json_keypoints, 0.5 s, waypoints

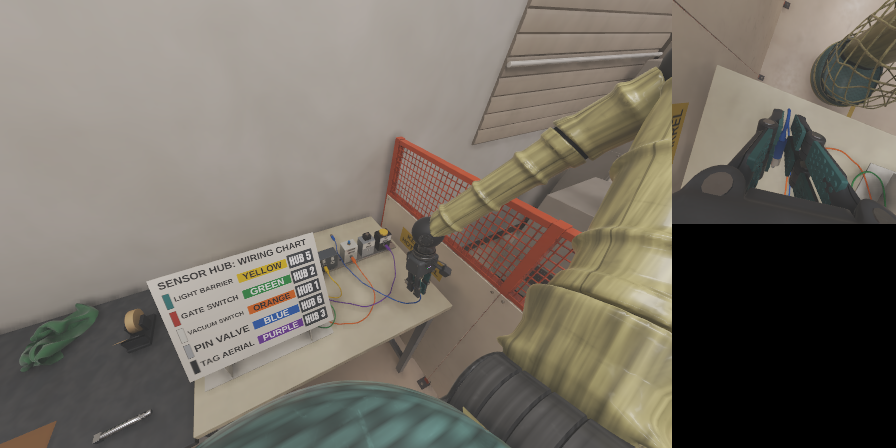R 407 -465 1021, -13 0 -99, -8 100 1, 13. Base. Camera 126 -36 1676, 69 -32 -65, -42 -91 0
{"arm": {"points": [422.6, -464.9, 1139.8, 407.8, -482.1, 1020.8, 405.3, -448.8, 1021.0]}, "base": [0.0, 0.0, 0.000]}

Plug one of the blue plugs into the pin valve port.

{"arm": {"points": [538.0, -474.6, 1056.9, 536.6, -488.8, 937.0, 536.8, -461.6, 936.9]}}
